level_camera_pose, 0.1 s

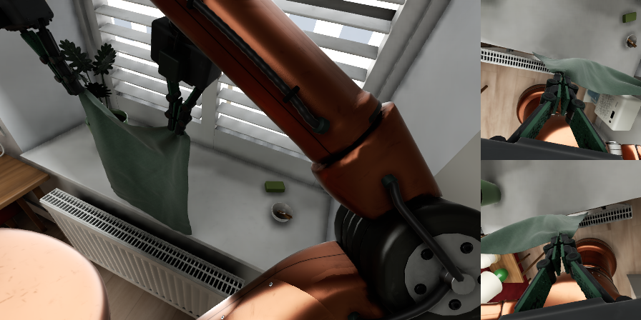R -93 248 382, -21 96 21, 90 27 -35, 3. L -347 247 487, 28 96 6, 89 -24 -39, 2. Camera 693, 9 65 76, 99 -13 0
R477562346479596521590527465003 L413562372528596506589476461002

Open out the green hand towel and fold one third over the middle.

R477562346479596521589527465006 L413562372528596506589476461005
